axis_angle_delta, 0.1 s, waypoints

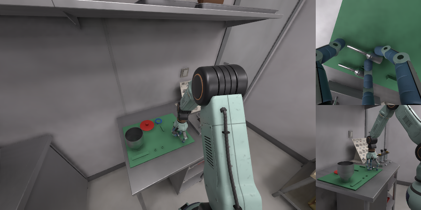R 395 -204 29, 0 0 -100, 99 -11 0, 48, tips 0 -56 147, 20 11 150, -15 8 148. Base. Camera 48 167 665, 70 -39 -60, -49 -87 0

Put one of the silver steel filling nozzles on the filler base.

position: 0.0 0.0 -0.1; gripper: 3.2; thumb: 0.0 0.0 0.0; index: -0.6 -0.3 -0.2; middle: 0.8 0.0 -0.3
base: 0.0 0.0 0.0
